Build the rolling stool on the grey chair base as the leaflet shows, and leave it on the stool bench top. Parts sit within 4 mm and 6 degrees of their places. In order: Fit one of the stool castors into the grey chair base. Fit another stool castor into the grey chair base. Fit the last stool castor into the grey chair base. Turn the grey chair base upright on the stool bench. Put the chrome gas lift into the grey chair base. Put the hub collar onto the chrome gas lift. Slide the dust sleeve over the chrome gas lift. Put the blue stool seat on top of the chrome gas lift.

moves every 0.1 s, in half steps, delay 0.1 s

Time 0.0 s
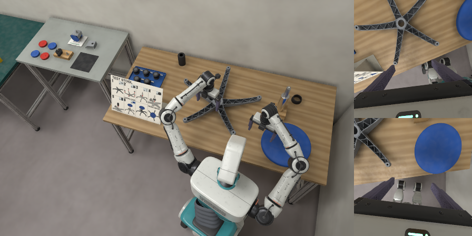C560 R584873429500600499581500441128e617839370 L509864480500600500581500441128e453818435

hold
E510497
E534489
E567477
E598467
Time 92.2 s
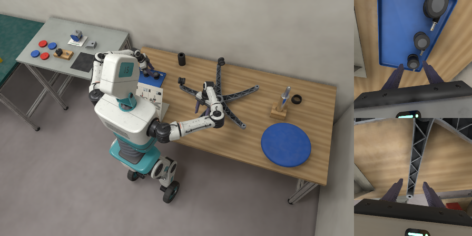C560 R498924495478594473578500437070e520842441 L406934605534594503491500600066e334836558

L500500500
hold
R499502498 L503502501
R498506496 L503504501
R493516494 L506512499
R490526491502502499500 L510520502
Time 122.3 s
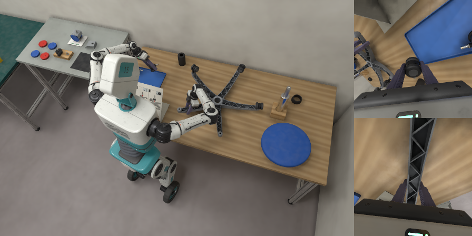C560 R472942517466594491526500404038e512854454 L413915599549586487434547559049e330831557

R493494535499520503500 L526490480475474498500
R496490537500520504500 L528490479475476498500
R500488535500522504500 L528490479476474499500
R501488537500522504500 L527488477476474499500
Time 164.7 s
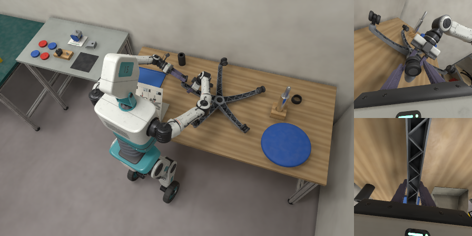C560 R478930557455586523455501411039e502855468 L474907563581542460493438422070e363841556

hold
hold
L498498501
L494498501
L482496503
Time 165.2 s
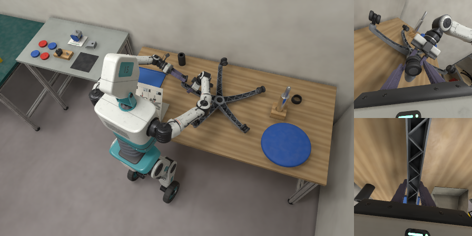C560 R478930557455586523455501411039e502855468 L473907563581542460493438422070e363841556

L470492506
L458488509
L454488509
L452482510
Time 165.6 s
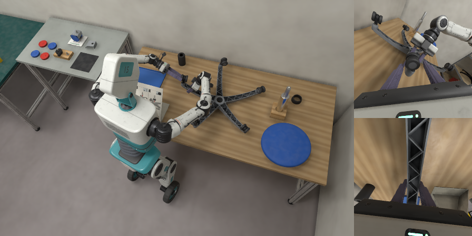C560 R478930557455586523455501411039e502855468 L466905565581542460494438422070e357839557

L454472509
R504502498 L457456512
R504504498497502497500 L459442511
R502512499496502495500 L460432508
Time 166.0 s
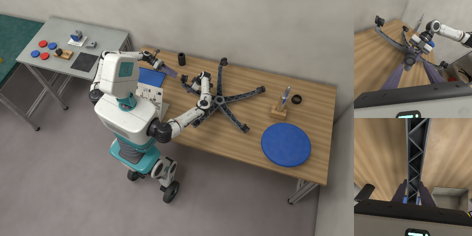C560 R478930557455586523455500411039e501855469 L455896568582542460494438422070e344831558

R500516500495504493500 L460428508e450462495
R500522500496504491500 L460426508
R499526498493504490500 L457426507501500497500
R499530498493502490500 L454430504504502494500
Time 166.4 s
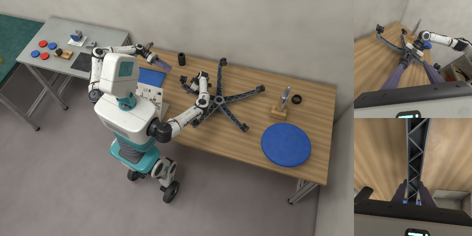C560 R477934558460589521455501411039e499855470 L447881570582542460494438422070e336824558

R499530498492502491500 L452434505509504490500
R498528501493504490500 L454438504513504484500
R497526499494502492500 L457440501515504478500
R492518491494500496500 L459440500517504478500
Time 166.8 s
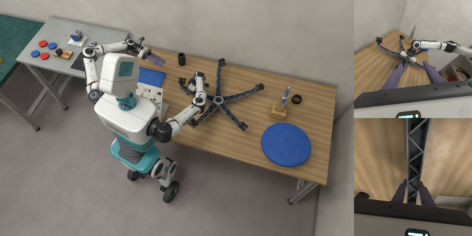C560 R476940558467593518455501411039e495856474 L437867571585537462486446417070e323819554

R487512486495498498500 L458440503517504478500
R481506482498496501500 L456438504518504475500
R474504481498496501500 L455440502518504475500
R472502481496496502500 L453440503518504475500
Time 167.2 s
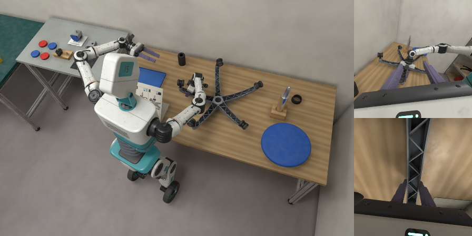C560 R474942556469594515460501409039e495857474 L427853571590526464476461411070e310820550

R472502481496496502500 L452438501518504475500
R476504480498494501500 L453440503516504476500
R476504480498494501500 L455440502517504478500e469502478
R474504481498494501500 L454440504518504477500
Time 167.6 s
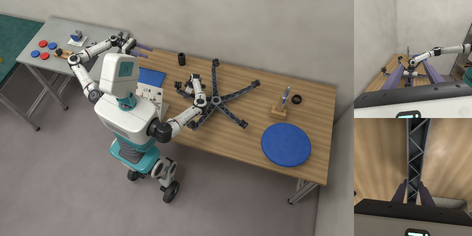C560 R469941552468594513465501406039e497857472 L417840572592514464468478408070e300823544

R473504479499494503500 L454440504518504475500
R476504480499494503500e508496494 L459448505515504478500
R476504480496494502500 L464458502512502482500
R474504481496494502500 L478472499508502488500
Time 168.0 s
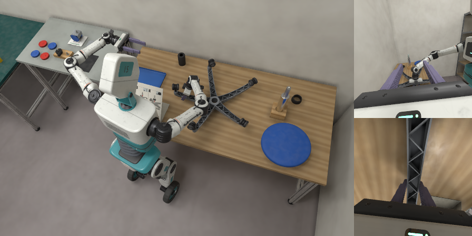C560 R465942548467594511471501404039e499856470 L407827573593503463464496407070e295824541

R472504481498492501500 L488488498
R478504483498494501500
R480502485498496501500 L500498500
R485502489499498503500
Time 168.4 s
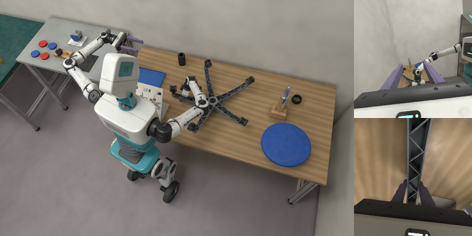C560 R461942545467594509476501403038e500856469 L405825573593500463463500407070e294825539

L500500500
hold
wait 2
R490504498498502501533
hold
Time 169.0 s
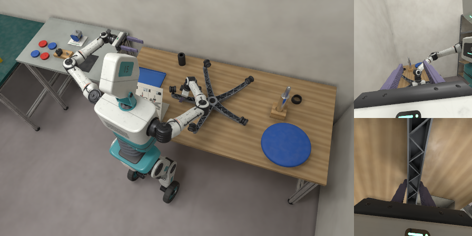C560 R461942544467594509477501403038e501856469 L405825573593500463463500407070e294825539

hold
hold
hold
hold
